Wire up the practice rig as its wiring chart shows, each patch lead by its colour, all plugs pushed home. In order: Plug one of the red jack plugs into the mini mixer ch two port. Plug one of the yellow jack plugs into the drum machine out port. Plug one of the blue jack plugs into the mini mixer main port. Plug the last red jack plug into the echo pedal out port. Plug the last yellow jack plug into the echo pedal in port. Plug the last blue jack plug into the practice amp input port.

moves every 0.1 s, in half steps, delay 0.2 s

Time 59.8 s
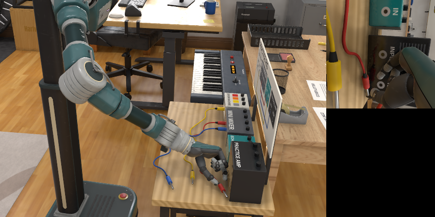C529 R551703496544565439585492552008t515531624i515564625m506544574r490540566l479539559e453616490

R499516502500502500500t499497501i499502501m500500501r500500501l500500501
Rt500501500i500499500
R499500502t501505499i501495499m500500498r500500498l500501499
R499498502t500498500i500501500m500500501r500500501l501500500
Rt500497501i499502501r500500501
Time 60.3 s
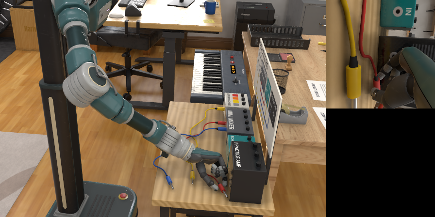C529 R552707496544565438585492552006t515532624i516563625m506543573r490540566l478539559e454619491

hold
Rt500503501i500498501
Rt500505500i500495500
Rt501506500i501494500
Rt501506500i501493500
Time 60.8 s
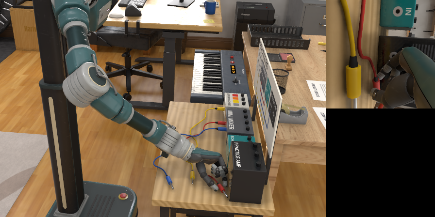C529 R552707496544565438585492552006t515532625i515562626m506543574r490540566l479539560e454619491

Rt500501500i500498500
Rt501505498i501494498m500500498r500500498l500500499
Rt501504498m500500497r500500497l500500498
R500498500t501507498i501493498l500500497
Rm500500497r500500497
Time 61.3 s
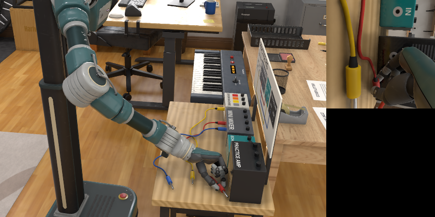C529 R552707496544565438585492552002t515534624i516559626m506544573r490540565l479539559e454619491

Rm500500497l500501498
hold
Rm500500498r500501498l500501499
hold
R496496502t500509498i501492498l500500499
R491492503t501510497i502491497m500500498r500501498l500501498
R483484503m500500497
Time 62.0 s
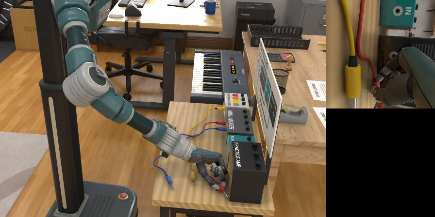C529 R552707495544565438585492552002t515534625i516559626m507544569r490541561l478540555e454619491

R478474504t501510497r500501498l500501498
R475468505i501491497m500500497r500501498l500500498
R478470504
R486476503
R493486503
